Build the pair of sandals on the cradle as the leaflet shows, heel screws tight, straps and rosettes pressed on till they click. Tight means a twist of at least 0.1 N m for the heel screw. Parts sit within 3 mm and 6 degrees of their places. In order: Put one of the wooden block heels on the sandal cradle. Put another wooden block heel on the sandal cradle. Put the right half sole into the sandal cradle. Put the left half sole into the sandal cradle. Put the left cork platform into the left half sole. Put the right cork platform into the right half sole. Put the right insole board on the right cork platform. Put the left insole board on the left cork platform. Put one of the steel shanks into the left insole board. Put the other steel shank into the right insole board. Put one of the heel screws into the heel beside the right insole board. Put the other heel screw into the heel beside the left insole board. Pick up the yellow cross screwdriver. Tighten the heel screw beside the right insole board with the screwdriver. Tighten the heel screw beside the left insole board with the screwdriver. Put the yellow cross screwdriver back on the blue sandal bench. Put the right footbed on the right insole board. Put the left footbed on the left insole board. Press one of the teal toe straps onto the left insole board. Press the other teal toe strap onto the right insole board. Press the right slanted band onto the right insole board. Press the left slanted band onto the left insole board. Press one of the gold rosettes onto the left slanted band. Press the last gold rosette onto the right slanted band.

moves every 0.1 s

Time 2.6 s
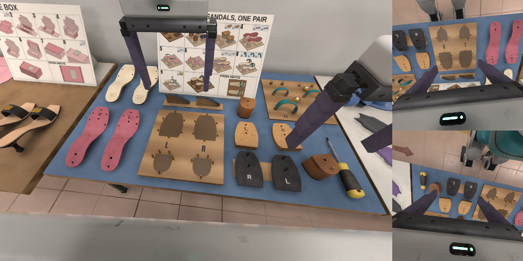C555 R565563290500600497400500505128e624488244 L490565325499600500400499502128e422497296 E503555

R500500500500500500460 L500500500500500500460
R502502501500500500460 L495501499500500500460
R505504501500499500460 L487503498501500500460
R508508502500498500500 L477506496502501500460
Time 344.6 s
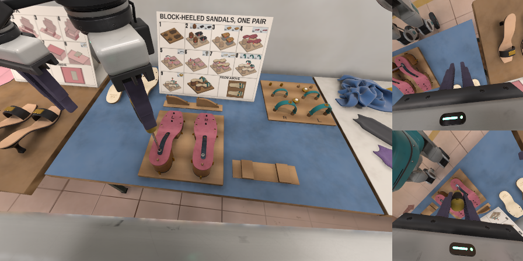C555 R479564303498600499452500587032e551502297 L415580321499600500404499528019e373522263 E503555

R500504500500529500500
R500504500500529500500
R498504500500528499500
R498504500500529499500
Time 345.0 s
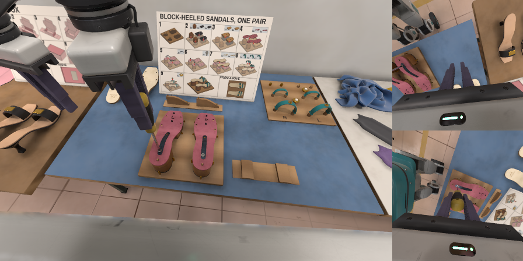C555 R478564302498600499493501600032e551500296 L415580321499600500404499528019e373522263 E503555

R500504500500529500500
R501504500500529501500
R501504500500529501500
R500504500500529500500
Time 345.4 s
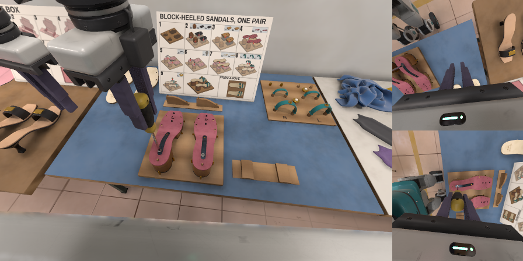C555 R478564302498600500536501593032e551497295 L415580321499600500404499528019e373522263 E503555

R499504500500529499500
R499505500500528499500
R500504498501528500500
R500504499501529500500
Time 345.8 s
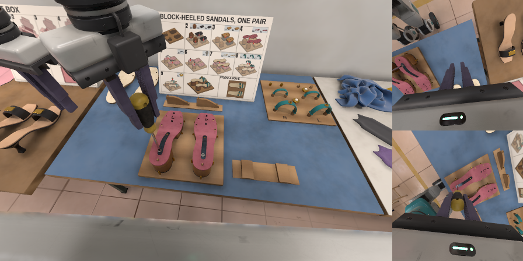C555 R477564301499600502571500570032e551494293 L415580321499600500404499528019e374522263 E503555

R500504500500529500500
R500505500500529500500
R500505500500529500500
R500504500500529500500
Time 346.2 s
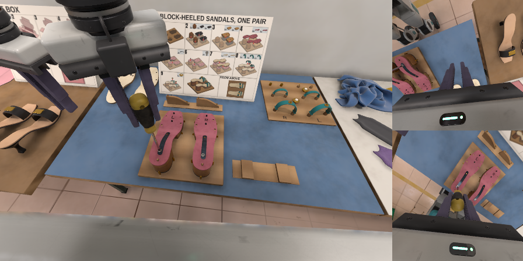C555 R476564301499600502594500533032e551491291 L415580321499600500404499528019e373522263 E503555

R500504500500529500500
R500504500500529500500
R500505500500529500500
R500505500500529500500
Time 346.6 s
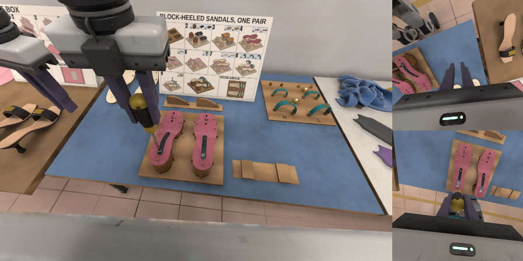C555 R476564302500600502600501490032e550488289 L415580321499600500404499528019e373522263 E503555

R499504500500529499500
R499504500500529499500
R500505499500529500500
R500504500500528500500
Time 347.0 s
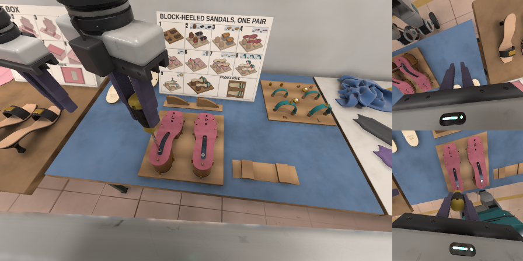C555 R475564302501600502586500449032e549485285 L415580321499600500404499528019e374522263 E503555

R500504499500528500500
R501505499500529500500
R501505499500529500500
R499505499500529499500
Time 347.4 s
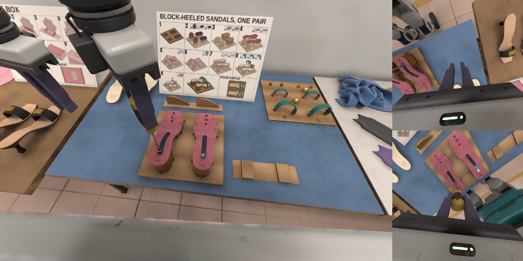C555 R475564303501600502557501418032e549481282 L415580321499600500404499528019e373522263 E503555

R499502501499521499500
R500500501
R501499499500499500500
R501499499500496500500
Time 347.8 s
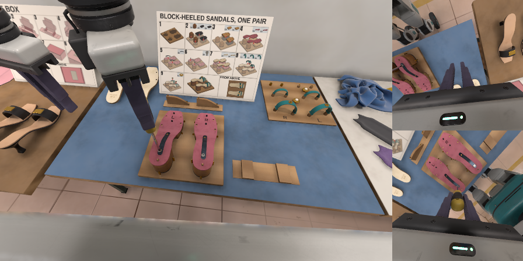C555 R475564303502600501542500409032e547480280 L415580321499600500404499528019e374522262 E503555

R501499500500496500500
R500498500
R500497500
R500497500
